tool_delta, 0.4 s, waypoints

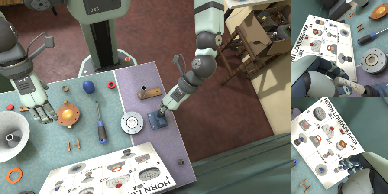R -221 494 157, 0 100 0, 38 0 -92, 81, tips 13 -10 103, 18 89 104, 3 89 105, -11 90 102. L 137 601 195, 0 100 0, 68 0 73, 8, tips 13 -29 105, 20 -50 106, 6 -49 105, -9 -36 47. Base. Camera 807, 10 93 35, 99 -10 0

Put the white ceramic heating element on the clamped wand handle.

R500500500500500500500 L497498499500500500492t503485495i498508497m500507497r500501501 B500500500
